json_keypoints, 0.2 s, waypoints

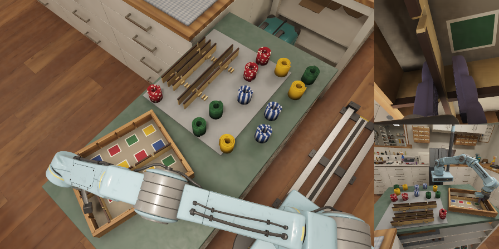R 683 300 37, 0 0 -100, -29 -96 0, 15. Base. Camera 260 213 910, 34 -29 -89, -75 -66 -7
{"arm": {"points": [683.3, 300.0, 156.9, 688.3, 317.3, 36.9, 678.2, 283.4, 36.8]}, "base": [0.0, 0.0, 0.000]}

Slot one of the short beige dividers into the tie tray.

{"arm": {"points": [683.2, 299.6, 157.1, 688.9, 318.6, 37.2, 677.7, 281.2, 37.1]}}
